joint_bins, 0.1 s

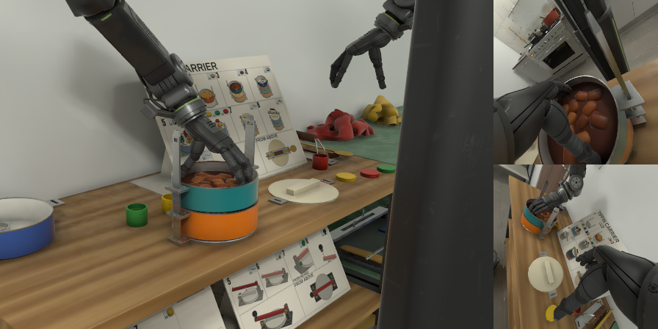R joints 45 44 -53 92 83 -64 -42, 516 -156 242, 0 0 -100, 28 96 0, 81, tips 13 -10 103, 18 89 104, 3 89 105, -11 90 102, -24 88 86. L joints 66 43 -114 83 121 -52 -109, 375 187 91, -1 2 -100, 61 79 1, 81, tips 13 22 97, 18 -102 97, 3 -102 98, -11 -103 94, -24 -99 77. Torso joints 938. Base. Camera -537 379 414, 92 -26 -29, -26 -96 3

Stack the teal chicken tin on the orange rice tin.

128 128 128 128 128 128 128 255 128 128 128 128 128 128 128 128 128 128 128 128 128 128 128 128 128 128 128 128 128 128 255 128 127 129 128 129 129 128 129 128 128 128 128 128 128 128 128 128 128 128
